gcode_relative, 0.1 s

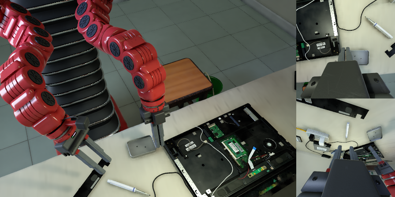R 672 -25 126, 43 43 -79, -71 71 0, 26. L 640 162 56, 35 -2 -94, -3 -100 1, 3. Camera 1018 -49 763, -60 27 -75, 43 91 -1

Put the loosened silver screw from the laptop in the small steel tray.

T1 G91 G1 X0.0 Y0.3 Z0.0
T2 G91 G1 X-11.9 Y-6.5 Z-2.8 A-0.1 B0.1 C-0.7 S0.0
